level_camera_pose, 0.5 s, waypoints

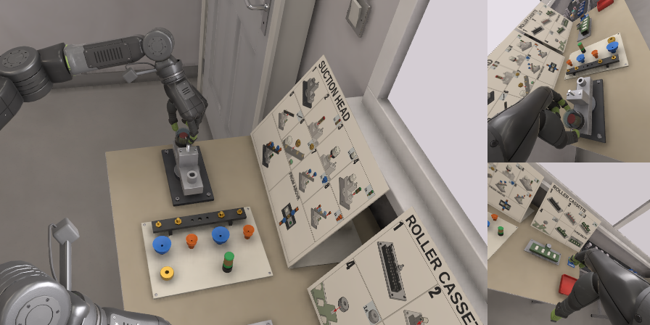R -59 661 238, 0 100 0, 100 0 7, 96, tips 15 -12 123, 21 106 124, 4 106 125, -13 107 122, -28 104 102. L -50 859 859, -1 100 0, -75 -1 67, 27, tips 14 -17 124, 14 -74 126, 7 -45 63, -10 -43 56, -22 -42 51. Base. Camera 954, 8 74 67, 99 -11 0
R485665310500600500600500507096t500500500i500500500m500500500r500500500l500500500 L487715465499600500425499567027t500500500i500500500m500500500r500500500l500500500 B500500500

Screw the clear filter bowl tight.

L487715465500600500402500478029t501502500i501497500m500502507r500502506l501502505
